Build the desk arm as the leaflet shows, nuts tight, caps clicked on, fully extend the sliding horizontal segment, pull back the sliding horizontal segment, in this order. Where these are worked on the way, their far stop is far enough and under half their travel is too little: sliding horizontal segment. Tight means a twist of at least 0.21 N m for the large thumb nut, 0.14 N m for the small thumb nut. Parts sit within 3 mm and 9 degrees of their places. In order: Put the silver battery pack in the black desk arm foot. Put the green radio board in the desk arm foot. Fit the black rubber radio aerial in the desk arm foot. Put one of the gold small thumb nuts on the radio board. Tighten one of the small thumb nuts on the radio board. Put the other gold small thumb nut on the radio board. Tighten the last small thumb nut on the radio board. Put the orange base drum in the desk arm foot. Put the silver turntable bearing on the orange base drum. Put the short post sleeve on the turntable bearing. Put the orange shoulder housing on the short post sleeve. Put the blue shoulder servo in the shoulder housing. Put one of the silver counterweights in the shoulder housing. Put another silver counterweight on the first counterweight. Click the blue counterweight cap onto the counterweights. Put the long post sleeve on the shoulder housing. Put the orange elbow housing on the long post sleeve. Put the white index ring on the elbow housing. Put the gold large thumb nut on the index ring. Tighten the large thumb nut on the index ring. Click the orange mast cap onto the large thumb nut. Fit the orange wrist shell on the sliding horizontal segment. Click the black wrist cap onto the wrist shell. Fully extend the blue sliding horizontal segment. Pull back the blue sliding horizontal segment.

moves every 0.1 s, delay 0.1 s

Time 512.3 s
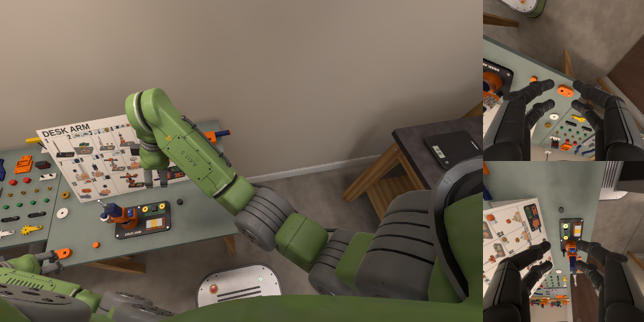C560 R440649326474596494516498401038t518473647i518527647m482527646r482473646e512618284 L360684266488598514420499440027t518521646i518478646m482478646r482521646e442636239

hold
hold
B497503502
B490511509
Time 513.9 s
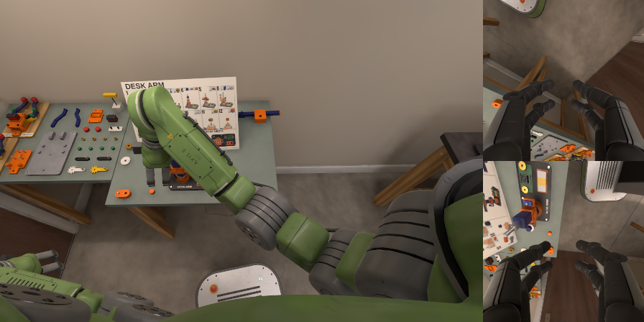C560 R440648327474596494516498401038t518473647i518527647m482527646r482473646e509618286 L359683267488598514420498440027t518521646i518478646m482478646r482521646e439636241

B541523518
B548528521
B553531523
B557532524
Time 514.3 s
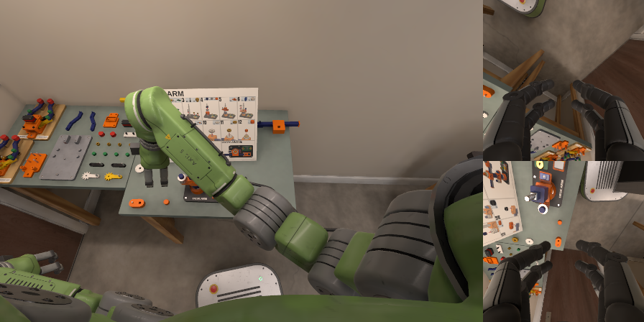C560 R440649326474596494517498401038t518473647i518527647m482527646r482473646e512618285 L360684266488598514420499440027t518521646i518478646m482478646r482521646e442636240

B558533525
B557532525
B553530523
B547526521
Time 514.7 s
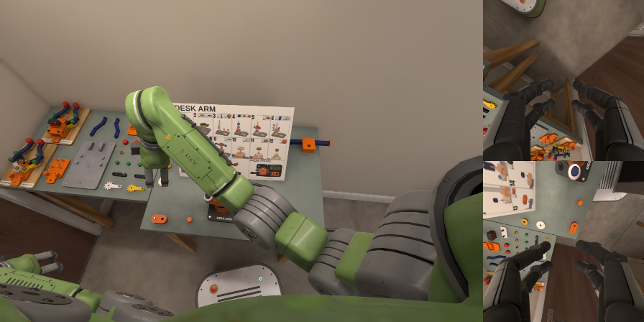C560 R441649326474596493517498401038t518473647i518527647m482527646r482473646e512617283 L360684265488598513420499440027t518521646i518478646m482478646r482521646e442636238

B540522517
B531517514
B520512509
B509505504
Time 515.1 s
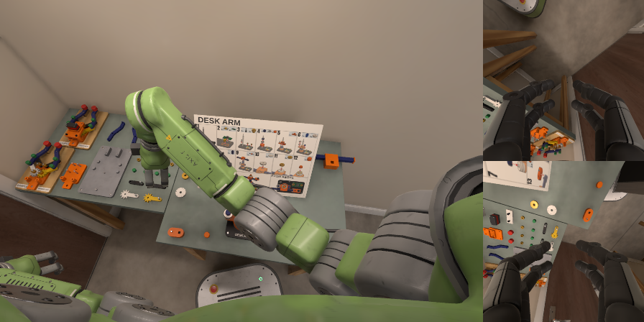C560 R441649325475597493517498401038t518473647i518527647m482527646r482473646e514618282 L361684264489598513420499440027t518521646i518478646m482478646r482521646e444636237

hold
hold
hold
hold
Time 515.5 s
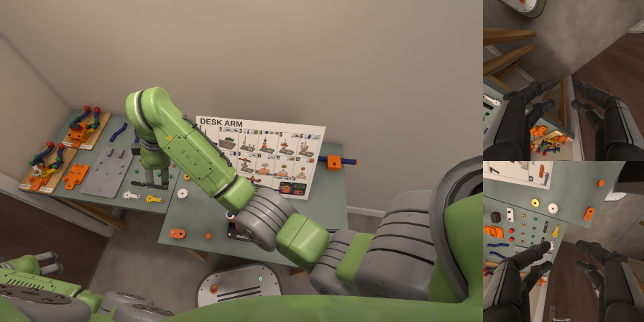C560 R440648326474596494517498401038t518473647i518527647m482527646r482473646e511618285 L360683266488598514420499440027t518521646i518478646m482478646r482521646e441636240

hold
hold
hold
hold
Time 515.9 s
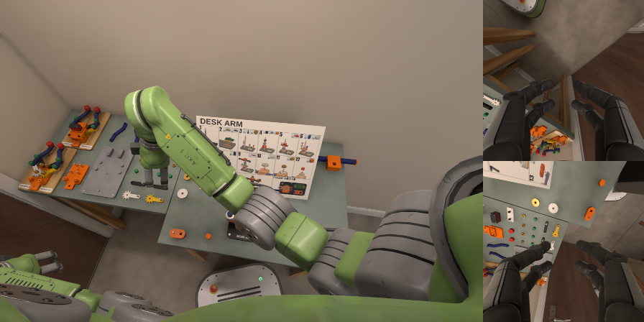C560 R441649326475596493517498401038t518473647i518527647m482527646r482473646e512617284 L360684266489598513420499440027t518521646i518478646m482478646r482521646e442636239

hold
R512496504t500495500i500505500m500505500r500495500
R523494511t500489500i500510500m500511500r500489500
R534493519500501499500t500485500i500515500m500516500r500485500
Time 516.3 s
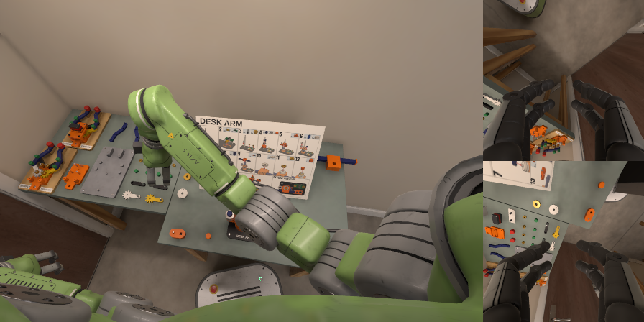C560 R444648328474596494517498401048t518468647i518532647m482531646r482469646e514617285 L360684266488598514420499440027t518521646i518478646m482478646r482521646e442636240

R542492523t500485500i500515500m500516500r500484500
R549489526500502498500 L501499500
R553487527500502498500
R554486526500502498500r500498500e521480505 Le499501500
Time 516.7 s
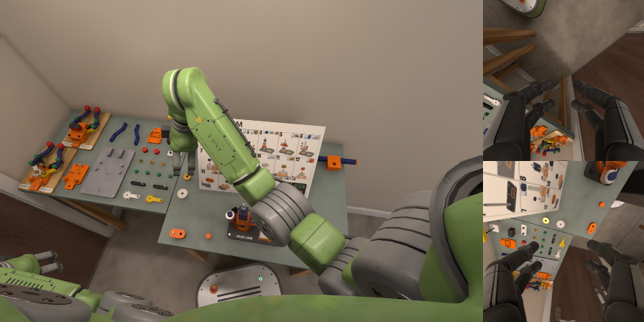C560 R463644339476597494514498401076t518453647i518546647m482546647r482454647e522615286 L360684266488598514420499440027t518521646i518478646m482478646r482521646e442636239

R553486525500502497500
R553487526500502497500
R553488528500502497500
R555490528500502497500
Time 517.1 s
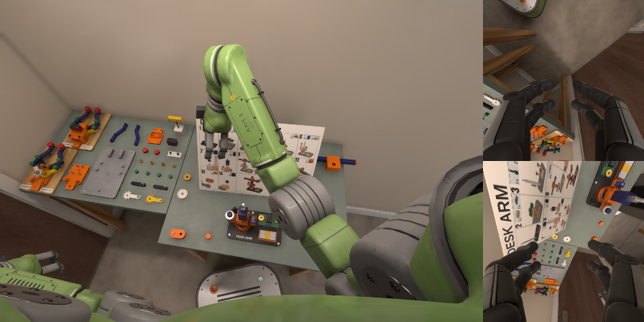C560 R484639350478597495511497401077t518453647i518546647m482547646r482453647e530608289 L360685266488598514420499440027t518521646i518478646m482478646r482521646e442637239

R558492525500503497500
R560495520500503497500
R561496515500503497500
R561498510500502497500
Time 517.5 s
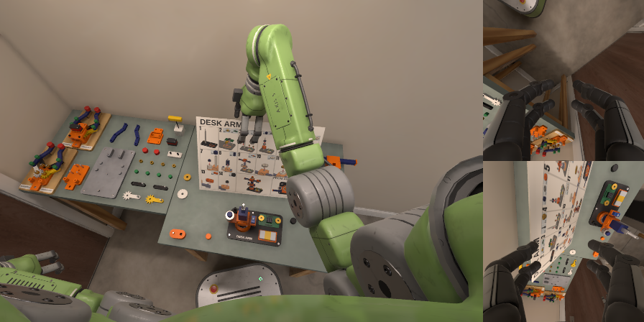C560 R508637359481598495507497400077t518453647i518546647m482547646r482453647e537603290 L360685266488598514420499440027t518521646i518478646m482478646r482521646e441637239

R560499507500502497500
R561500506500503496500e517498502
R562499507500503496500e517500505
R561498507501503497500e517496505 Le500502500
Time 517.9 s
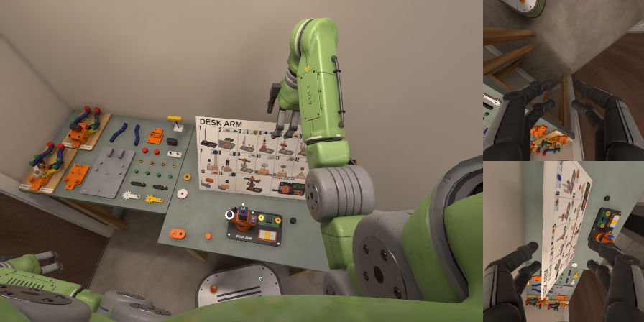C560 R533636362484599496503496400077t518453647i518546647m482547646r482453647e544600291 L360684266488598514420499440027t518521646i518478646m482478646r482521646e441637239

R560498506500503497500
R561498505500503497500
R561498505501503497500
R560499505501503497500
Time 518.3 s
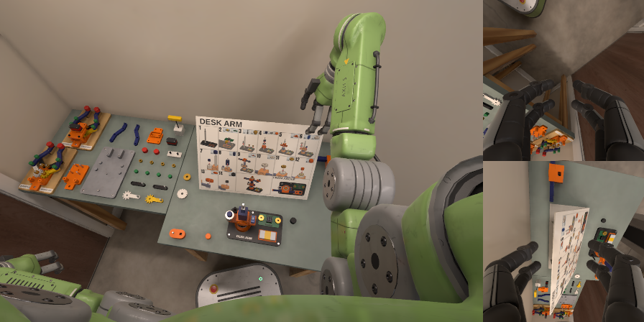C560 R557635365487599497499497400077t518453647i518546647m482547646r482453647e552597293 L360684266488598514420499440027t518521646i518478646m482478646r482521646e441638239

R560500505501503496500
R560502505500503496500
R559508505500503497500
R551520504501502497500
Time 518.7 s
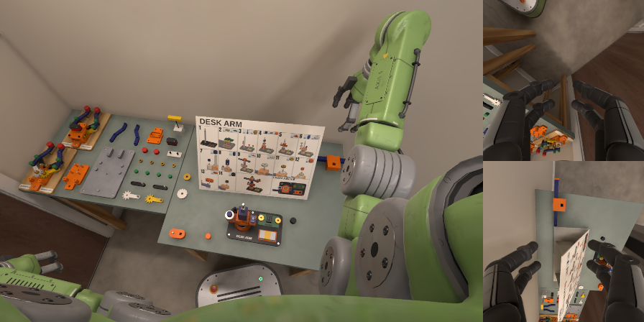C560 R582637367491600497495496400077t518453647i518546647m482547646r482453647e561596299 L360684266488598514420499440027t518521646i518478646m482478646r482521646e441638239

R541534503501502497500
R526546501501503497500
R512554500502503497500
R503559499502502497500
